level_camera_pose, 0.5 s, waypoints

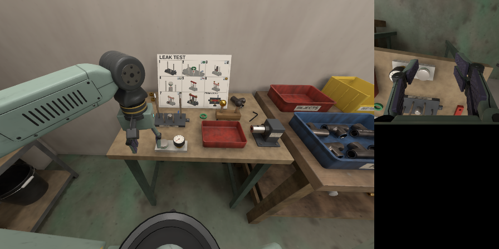R -137 351 278, 0 100 -1, -99 0 -13, 66. Base. Head -17 43. Camera 481, 0 68 73, 100 0 0
R466588319500600499401500487066 B500500500 E500500

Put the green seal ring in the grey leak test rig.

R504589352500600500400500503066 E499500
